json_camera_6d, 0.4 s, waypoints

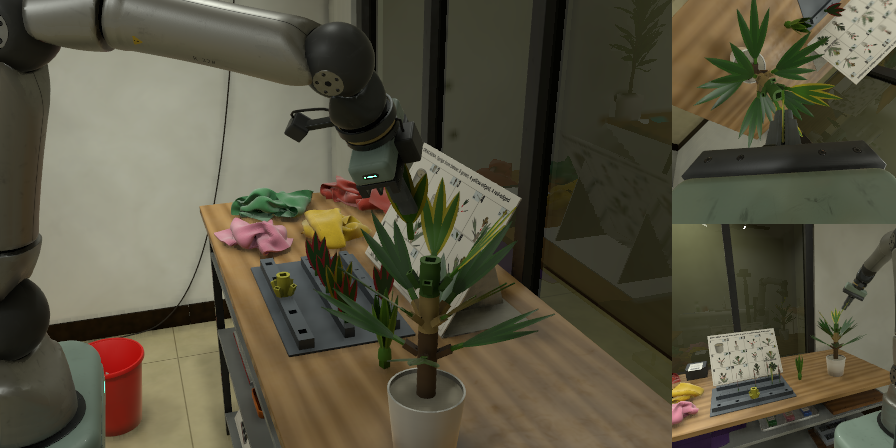R 89 -28 882, 39 63 67, 16 -77 62, 2. Base. Camera 703, -2 -93 -37
{"arm": {"position": [0.089, -0.028, 0.882], "rotation": [-0.906, 0.134, 0.402, 0.163, -0.766, 0.622], "gripper": 0.002}, "base": [0.000, 0.000, 0.000]}

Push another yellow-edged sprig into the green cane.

{"arm": {"position": [0.105, 0.020, 0.859], "rotation": [-0.895, 0.084, 0.438, 0.205, -0.795, 0.571], "gripper": 0.000}, "base": [0.000, 0.000, 0.000]}
